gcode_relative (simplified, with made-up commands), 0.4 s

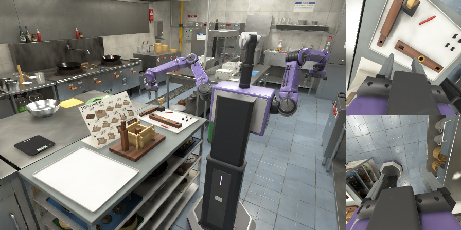R 528 -364 378, 0 0 -100, 0 -100 0, 94. L 129 728 194, 16 3 -99, 25 -97 2, 50. Base. Camera -1225 -269 805, 78 46 -42, 52 -86 2

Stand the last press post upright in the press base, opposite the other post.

T2 G91 G1 X22.4 Y53.9 Z-44.6 A1.9 B-9.1 C-9.3 S50.1
